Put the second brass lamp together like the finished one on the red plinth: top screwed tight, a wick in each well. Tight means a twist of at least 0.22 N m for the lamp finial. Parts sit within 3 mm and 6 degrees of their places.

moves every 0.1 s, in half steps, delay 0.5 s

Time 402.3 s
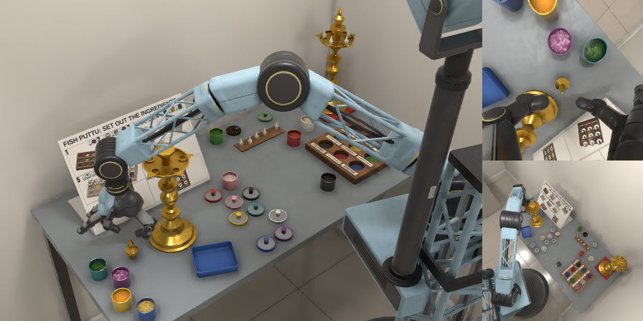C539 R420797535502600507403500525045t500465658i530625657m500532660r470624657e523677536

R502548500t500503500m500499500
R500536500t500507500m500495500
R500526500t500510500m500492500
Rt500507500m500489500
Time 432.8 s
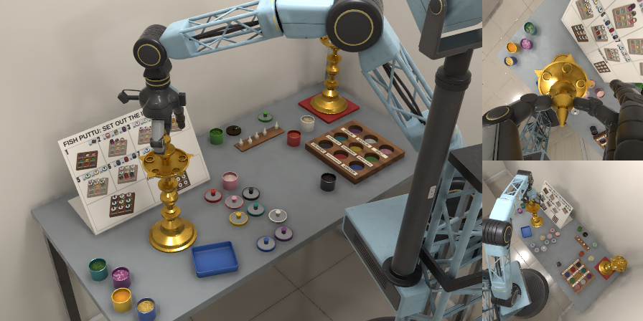C539 R449735557500600500532500595033t500471658i530594676m500527660r470594677e558637533

R500500498500494500500m500501500
R500502500500440500500t500499500
R500500502500410502500t500498500
R500500502500404502500t500497500i500504498m500501499r500504498
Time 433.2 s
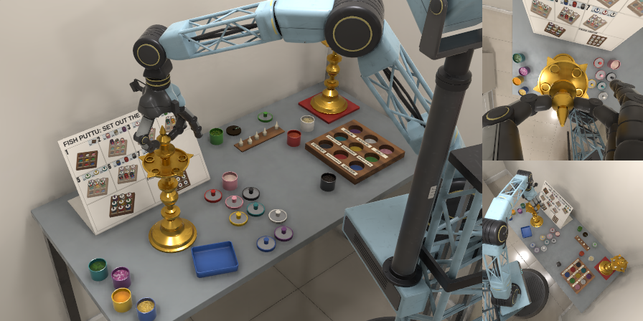C539 R449735557500600500580500560034t500471658i530594676m500528660r470594677e557637529

R500500500500404500500t500495500m500504499
R502498500500406500500t500496500
R500500502500406500500m500503500
R502500500498406502500i500511494m500501500r500512493
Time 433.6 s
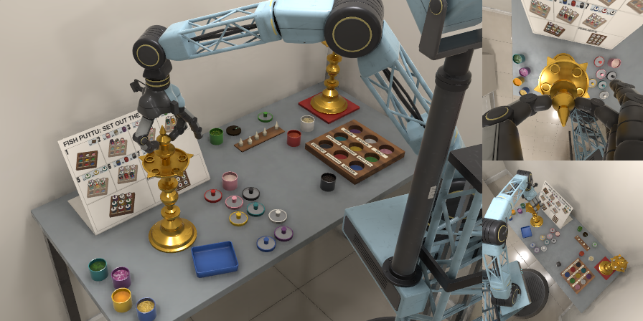C539 R449735557500600500556500583037t500470658i530594676m500529660r470594677e557637531

R502500500498406502500i500515492m500500501r500517490
R500500502498406502500i500520488r500516490
R500498500500406502500i500513492r500514490
R500500500500406500500i500511492r500511492
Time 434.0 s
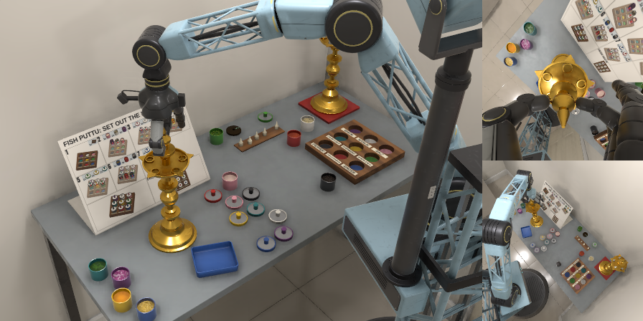C539 R448735557500600501492499600044t500466657i530597674m500533659r470598675e558637536

R502498500500406500500i500507494r500508493
R500500502500406502500
R500500500498406502500r500502498
R500498498498406500500i500502499e503508537
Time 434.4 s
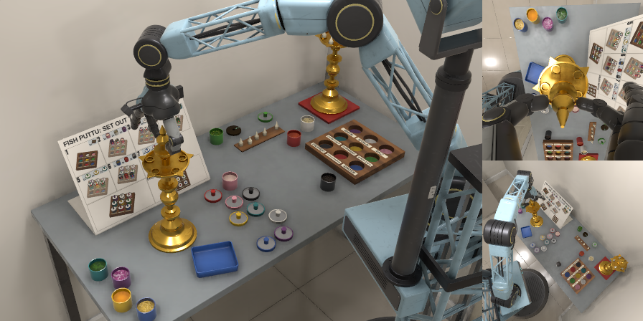C539 R448735557500600500425500566045t500465657i530618662m500533660r470618662e559638541

R500500500500406500500
R502500502500406502500
R502500500500406502500
R500498500498406500500
